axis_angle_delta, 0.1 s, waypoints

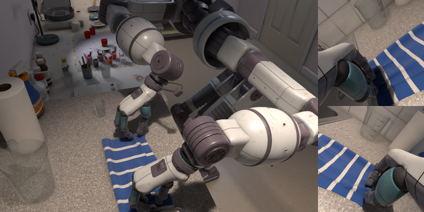R 542 468 185, 6 5 -100, 99 8 6, 15, tips 22 40 153, 30 75 154, 6 76 155. L 550 737 184, 1 0 -100, -100 4 -1, 16, tips 21 -39 153, 30 -76 155, 6 -76 154. Camera 650 1127 832, -22 -75 -63, -96 28 1

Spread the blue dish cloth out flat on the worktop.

right position: 0.0 0.0 -0.5; gripper: 1.1; thumb: 0.0 0.6 -0.2; index: 0.0 -0.4 -0.1; middle: 0.0 -0.2 -0.1
left position: 0.1 0.0 -0.5; rotation: 0.56 -0.83 -0.01 0.1; gripper: 1.7; thumb: 0.0 0.0 0.0; index: 0.0 0.0 0.1; middle: 0.0 0.0 0.0
